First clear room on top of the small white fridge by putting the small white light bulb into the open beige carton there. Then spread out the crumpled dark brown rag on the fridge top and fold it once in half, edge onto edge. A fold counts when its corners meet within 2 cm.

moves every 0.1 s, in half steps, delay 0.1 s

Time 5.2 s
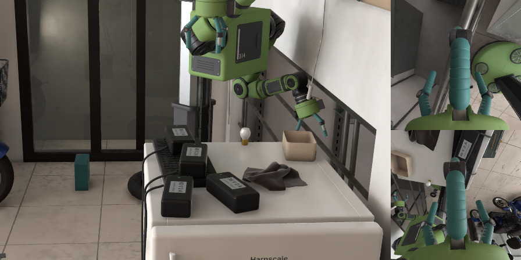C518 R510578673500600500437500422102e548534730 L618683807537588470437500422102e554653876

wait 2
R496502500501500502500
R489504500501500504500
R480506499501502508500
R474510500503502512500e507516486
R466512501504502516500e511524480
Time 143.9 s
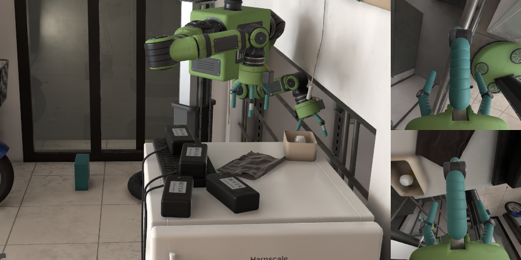C518 R544629708499600500411499454102e477585692 L618683807537588470437500422102e554653876

hold
hold
R500500500
hold
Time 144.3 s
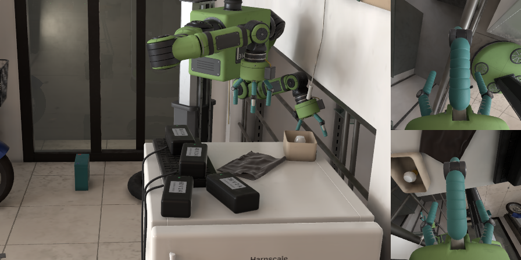C518 R545628709500600500411500454102e479584691 L618683807537588470437500422102e554653876

hold
hold
hold
hold
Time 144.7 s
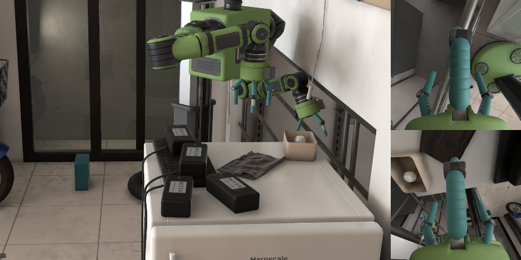C518 R545628709500600500411500455102e479584691 L618683807537588470437500422102e554653876

hold
hold
hold
hold
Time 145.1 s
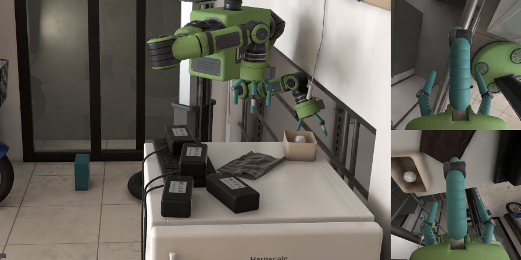C518 R545628709500600500411500455102e479584691 L618683807537588470437500422102e554653876

done
